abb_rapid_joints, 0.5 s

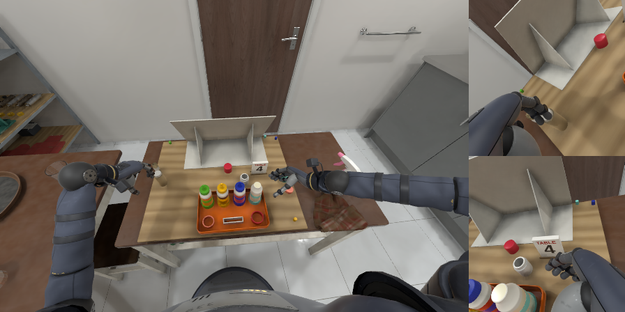R joints 66 70 -107 113 41 -10 102, 448 -191 121, -8 76 -64, 96 -11 -25, 84, tips 15 -3 125, 21 96 126, 4 96 126, -12 97 121, -28 97 106. L joints 5 22 10 116 -142 87 162, 480 299 151, 0 -1 -100, -92 39 0, 59, tips 15 -10 124, 24 -84 125, 6 -84 125, -10 -41 67, -22 -39 60. Torso joints 745. Base. Camera 127 -7 701, 63 -6 -77, -9 -100 0
T_ROB_R: MoveAbsJ [65.8,70.1,-107.4,112.8,40.6,-10.2,101.8], vmax, fine, tool0;
T_ROB_R: g_MoveTo 84.1;
T_ROB_R: Set_thumb [15.2,-3.0,124.7];
T_ROB_R: Set_index [20.9,96.1,125.7];
T_ROB_R: Set_middle [4.1,96.3,125.8];
T_ROB_R: Set_ring [-12.0,97.0,121.3];
T_ROB_R: Set_little [-27.6,96.8,106.2];
T_ROB_L: MoveAbsJ [5.2,22.5,9.6,115.6,-141.7,87.2,162.1], vmax, fine, tool0;
T_ROB_L: g_MoveTo 59.2;
T_ROB_L: Set_thumb [14.7,-9.5,124.2];
T_ROB_L: Set_index [23.9,-83.6,125.3];
T_ROB_L: Set_middle [6.3,-83.9,125.4];
T_ROB_L: Set_ring [-10.2,-40.6,66.6];
T_ROB_L: Set_little [-21.6,-38.6,59.7];
Set_torso [744.9];
Set_base [0.0,0.0,0.0];

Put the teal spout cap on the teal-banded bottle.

T_ROB_R: MoveAbsJ [98.8,60.0,-142.0,107.3,62.9,-3.4,70.6], vmax, fine, tool0;
T_ROB_R: g_MoveTo 71.5;
T_ROB_R: Set_thumb [15.3,2.1,125.0];
T_ROB_R: Set_index [20.9,90.9,125.9];
T_ROB_R: Set_middle [4.1,90.8,125.5];
T_ROB_R: Set_ring [-13.0,91.3,121.3];
T_ROB_R: Set_little [-27.7,93.2,108.3];
T_ROB_L: MoveAbsJ [5.2,22.5,9.7,115.5,-141.7,87.2,162.1], vmax, fine, tool0;
T_ROB_L: g_MoveTo 59.3;
T_ROB_L: Set_thumb [15.0,-10.0,124.3];
T_ROB_L: Set_index [23.8,-83.8,125.3];
T_ROB_L: Set_middle [6.3,-84.1,125.5];
T_ROB_L: Set_ring [-10.3,-40.6,66.5];
T_ROB_L: Set_little [-21.4,-38.6,59.8];
Set_base [-0.2,0.0,0.0];
